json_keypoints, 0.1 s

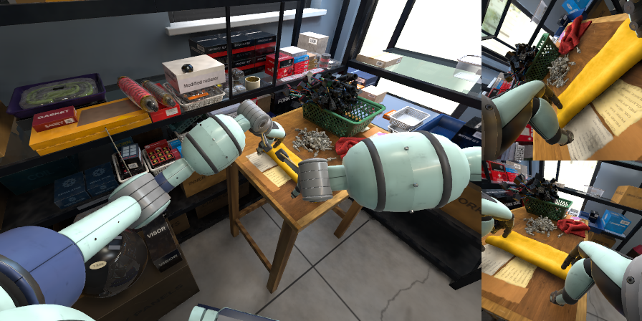R 523 -78 757, 24 23 -94, 71 -71 1, 34, tips 15 13 125, 15 80 125, 6 44 74, -10 40 66. L 683 39 755, 24 22 -95, -70 72 -1, 33, tips 15 -14 124, 15 -80 126, 6 -43 75, -10 -40 67. Camera 129 17 1206, 72 15 -68, 21 -98 0
{"right": {"points": [494.4, -106.4, 869.9, 504.4, -59.3, 756.7, 542.4, -97.3, 757.1], "thumb": [14.9, 13.2, 124.7], "index": [14.9, 80.3, 125.2], "middle": [6.1, 43.6, 74.4], "ring": [-9.8, 40.0, 66.0]}, "left": {"points": [654.6, 12.9, 868.0, 664.9, 58.4, 754.2, 702.0, 20.3, 754.8], "thumb": [15.1, -13.5, 124.4], "index": [15.3, -80.1, 125.7], "middle": [6.3, -43.3, 74.6], "ring": [-9.9, -40.1, 66.5]}}

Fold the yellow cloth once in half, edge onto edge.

{"right": {"points": [499.5, -108.0, 894.0, 508.3, -67.6, 779.2, 543.0, -95.8, 780.6], "thumb": [14.9, 21.0, 124.2], "index": [14.9, 73.2, 125.2], "middle": [6.1, 43.4, 75.0], "ring": [-9.8, 40.1, 66.8]}, "left": {"points": [659.6, 13.3, 893.3, 668.7, 50.8, 777.5, 702.5, 22.3, 779.4], "thumb": [15.2, -21.1, 124.4], "index": [15.3, -72.9, 125.7], "middle": [6.3, -43.1, 74.6], "ring": [-9.9, -39.3, 66.0]}}
